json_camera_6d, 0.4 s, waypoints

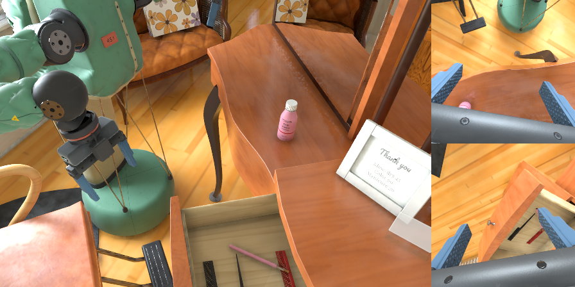R -217 71 724, 24 74 63, 60 -63 50, 96. L -4 -403 1058, -24 66 71, 16 -70 70, 110. Camera 841, 1 -71 -71
{"right": {"position": [-0.217, 0.071, 0.724], "rotation": [-0.766, -0.260, 0.588, 0.597, -0.626, 0.502], "gripper": 0.096}, "left": {"position": [-0.004, -0.403, 1.058], "rotation": [-0.958, -0.281, -0.064, 0.157, -0.696, 0.701], "gripper": 0.110}}

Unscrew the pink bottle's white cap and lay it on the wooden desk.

{"right": {"position": [-0.219, 0.073, 0.741], "rotation": [-0.735, -0.249, 0.631, 0.619, -0.626, 0.474], "gripper": 0.096}, "left": {"position": [0.000, -0.398, 1.065], "rotation": [-0.952, -0.280, -0.124, 0.117, -0.708, 0.697], "gripper": 0.110}}
